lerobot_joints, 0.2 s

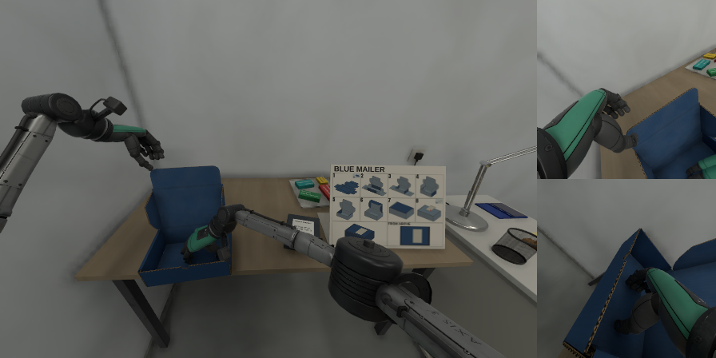R joints 75 -2 -79 48 88 -50 -56, 562 156 767, 17 2 -99, -4 100 1, 72, tips 11 6 124, 21 95 125, 4 91 125, -12 93 122, -28 94 107. L joints 72 35 -20 75 54 -81 10, 681 280 1067, 14 -28 -95, -98 9 -17, 44, tips 15 -18 124, 21 -77 125, 4 -77 125, -12 -78 122, -27 -81 109. Torso joints 215. Base. Camera 161 -10 1289, 86 -9 -50, -9 -100 1
{"right_j1.pos": 74.7, "right_j2.pos": -2.4, "right_j3.pos": -78.9, "right_j4.pos": 48.1, "right_j5.pos": 88.1, "right_j6.pos": -50.4, "right_j7.pos": -56.1, "right_grip.pos": 75, "right_thumb_x.pos": 10.5, "right_thumb_y.pos": 6.3, "right_thumb_z.pos": 124.2, "right_index_x.pos": 20.9, "right_index_y.pos": 95.4, "right_index_z.pos": 124.7, "right_middle_x.pos": 4.3, "right_middle_y.pos": 91.4, "right_middle_z.pos": 125.1, "right_ring_x.pos": -12.5, "right_ring_y.pos": 92.7, "right_ring_z.pos": 121.8, "right_little_x.pos": -27.9, "right_little_y.pos": 94.1, "right_little_z.pos": 107.4, "left_j1.pos": 71.7, "left_j2.pos": 34.5, "left_j3.pos": -19.7, "left_j4.pos": 74.8, "left_j5.pos": 53.5, "left_j6.pos": -80.6, "left_j7.pos": 10.4, "left_grip.pos": 46, "left_thumb_x.pos": 14.9, "left_thumb_y.pos": -17.7, "left_thumb_z.pos": 124.1, "left_index_x.pos": 20.8, "left_index_y.pos": -76.6, "left_index_z.pos": 125.4, "left_middle_x.pos": 4.0, "left_middle_y.pos": -77.5, "left_middle_z.pos": 125.2, "left_ring_x.pos": -12.3, "left_ring_y.pos": -77.6, "left_ring_z.pos": 121.7, "left_little_x.pos": -27.2, "left_little_y.pos": -80.6, "left_little_z.pos": 109.1, "t1.pos": 214.8, "forward.pos": 0.0, "left.pos": 0.0, "turn_left.pos": 0.0}

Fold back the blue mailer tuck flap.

{"right_j1.pos": 73.1, "right_j2.pos": -3.1, "right_j3.pos": -78.4, "right_j4.pos": 44.7, "right_j5.pos": 89.2, "right_j6.pos": -50.0, "right_j7.pos": -59.5, "right_grip.pos": 77, "right_thumb_x.pos": 14.9, "right_thumb_y.pos": 2.9, "right_thumb_z.pos": 124.7, "right_index_x.pos": 21.1, "right_index_y.pos": 90.9, "right_index_z.pos": 125.0, "right_middle_x.pos": 4.3, "right_middle_y.pos": 91.3, "right_middle_z.pos": 125.1, "right_ring_x.pos": -12.4, "right_ring_y.pos": 92.5, "right_ring_z.pos": 121.8, "right_little_x.pos": -27.9, "right_little_y.pos": 94.2, "right_little_z.pos": 107.4, "left_j1.pos": 67.7, "left_j2.pos": 33.6, "left_j3.pos": -20.1, "left_j4.pos": 76.7, "left_j5.pos": 52.0, "left_j6.pos": -77.2, "left_j7.pos": 11.9, "left_grip.pos": 29, "left_thumb_x.pos": 14.9, "left_thumb_y.pos": -27.7, "left_thumb_z.pos": 124.1, "left_index_x.pos": 20.8, "left_index_y.pos": -66.6, "left_index_z.pos": 125.4, "left_middle_x.pos": 4.0, "left_middle_y.pos": -66.5, "left_middle_z.pos": 125.2, "left_ring_x.pos": -12.3, "left_ring_y.pos": -66.6, "left_ring_z.pos": 121.7, "left_little_x.pos": -27.2, "left_little_y.pos": -69.6, "left_little_z.pos": 109.1, "t1.pos": 213.7, "forward.pos": 0.0, "left.pos": 0.0, "turn_left.pos": 0.0}
